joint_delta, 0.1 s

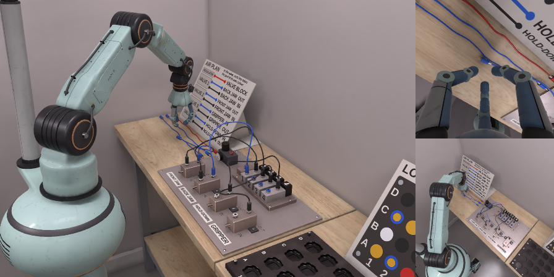R joints -27 48 77 6 48 117, 535 313 77, 0 13 -99, -7 -99 -13, 29, tips 0 -22 146, 19 12 146, -19 11 146. Torso joints 318. Camera -279 -1015 755, 53 73 -44, 81 -59 -2

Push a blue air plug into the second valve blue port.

R498510496503490507499t500500500i500500500m499500500
